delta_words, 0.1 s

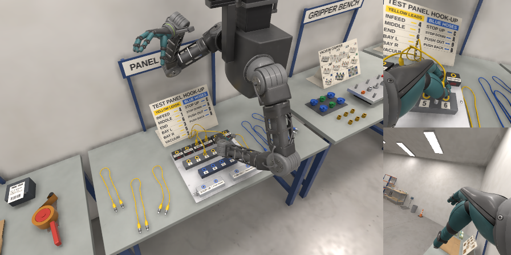R -184 373 818, -30 65 -70, -53 -72 -44, 96, tips 15 -12 123, 21 106 124, 4 106 125, -13 107 122. L 137 1027 979, 55 69 47, 65 0 -76, 0, tips 12 -42 123, 17 -51 124, 6 -45 63, -10 -43 56. Base. Camera 1109, -6 68 73, 100 9 0

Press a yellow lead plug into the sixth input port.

L right 0 tipaway 0 open 1t504494498i501506497m500501500r500501501 B500500500
